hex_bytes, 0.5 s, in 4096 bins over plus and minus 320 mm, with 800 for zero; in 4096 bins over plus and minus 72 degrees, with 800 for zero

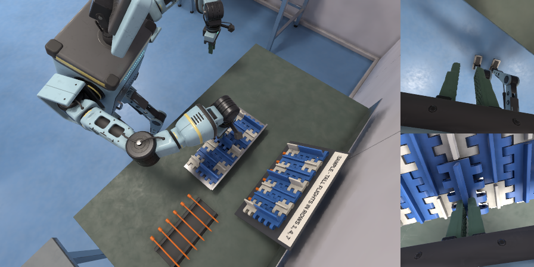R 85 861 407, -1 100 0, -66 0 -75, 5. L 53 831 874, 0 100 0, -36 -1 -93, 24. Base. Camera 962, -1 90 43, 100 1 0

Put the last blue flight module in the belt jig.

8017FE83E800800800FFF800800800800800800C86800800800
